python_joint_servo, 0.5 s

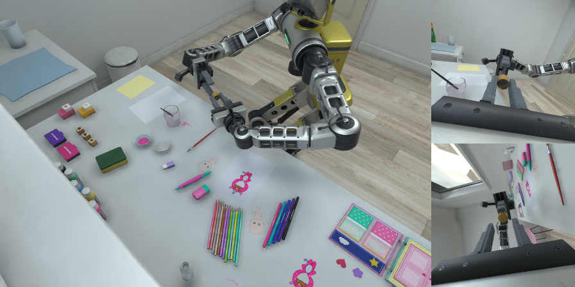R joints 61 -6 -51 61 -56 64 -161, 428 222 159, -37 93 0, 0 0 -100, 39. L joints 87 94 -99 107 4 55 -104, 406 281 159, 37 -93 0, -93 -37 0, 24. Torso joints 208. Camera 430 1083 837, -1 -65 -76, -100 3 -1
right.servo_j([1.065, -0.108, -0.884, 1.070, -0.984, 1.115, -2.814])
right.gripper.move(0.039)
left.servo_j([1.524, 1.638, -1.731, 1.868, 0.077, 0.965, -1.809])
left.gripper.move(0.024)
torso.move(0.208)

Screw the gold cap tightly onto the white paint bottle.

right.servo_j([1.071, -0.133, -0.891, 1.051, -0.991, 1.103, -2.816])
left.servo_j([1.525, 1.638, -1.731, 1.868, 0.077, 0.963, -1.808])
left.gripper.move(0.020)
